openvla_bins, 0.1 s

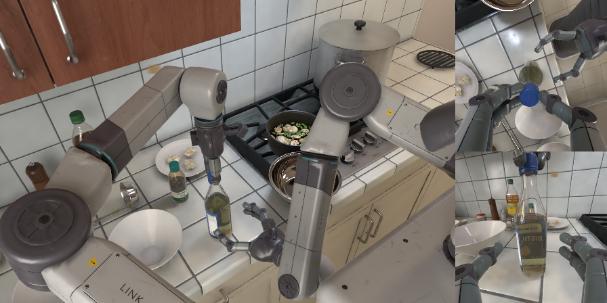R 17 177 869, -69 -35 63, 71 -49 51, 86, tips 0 -52 146, 12 51 147, -12 51 147. L -32 54 820, 5 75 66, 16 65 -75, 21, tips 0 19 144, 12 -18 146, -12 -20 146. Camera 1724, -5 -75 -66

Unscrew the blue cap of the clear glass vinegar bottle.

121 125 134 128 128 128 166 128 129 128 128 127 128 128 127 128 128 128 128 128 128 128 12 128 128 128 128 128 128 128 128 128
